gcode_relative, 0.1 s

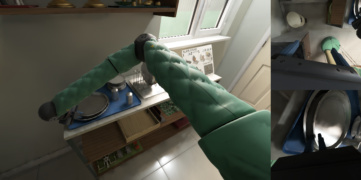R 642 232 29, 51 -25 -82, 74 -36 57, 15. L 443 529 309, 0 0 -100, 0 -100 0, 110. Base. Camera 145 -10 572, 77 -17 -62, -21 -98 1

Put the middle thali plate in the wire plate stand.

T1 G91 G1 X-0.3 Y0.2 Z0.4 A0.0 B0.0 C0.0 S0.4
